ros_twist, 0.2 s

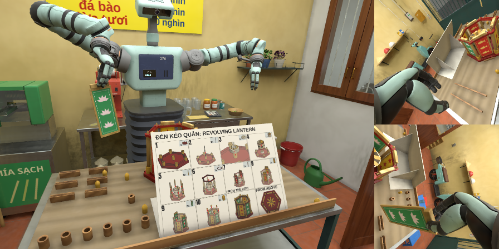R 469 -296 392, 15 -35 -92, 94 34 2, 7, tips 13 26 105, 18 46 105, 4 45 106. L 410 366 350, 0 0 -100, -87 50 0, 29, tips 12 -19 104, 17 -60 106, 3 -60 105. Base. Camera 1237 -321 510, -87 38 -33, 39 92 3

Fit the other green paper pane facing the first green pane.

right_twist: {linear: {x: -0.039, y: 0.123, z: 0.073}, angular: {x: 0.01, y: 0.01, z: 0.35}}
right_gripper: {position: 0.000}
right_thumb: {thumb_x: -0.010, thumb_y: 0.001, thumb_z: 0.004}
right_index: {index_x: -0.002, index_y: 0.008, index_z: 0.004}
right_middle: {middle_x: -0.001, middle_y: -0.005, middle_z: -0.004}
left_twist: {linear: {x: 0.000, y: 0.002, z: 0.000}, angular: {x: 0.00, y: 0.00, z: 0.00}}
left_gripper: {position: 0.029}
left_thumb: {thumb_x: 0.000, thumb_y: 0.000, thumb_z: 0.000}
left_index: {index_x: 0.000, index_y: 0.000, index_z: 0.000}
left_middle: {middle_x: 0.000, middle_y: 0.000, middle_z: 0.000}
cmd_vel: {linear: {x: 0.000, y: 0.000}, angular: {z: 0.00}}
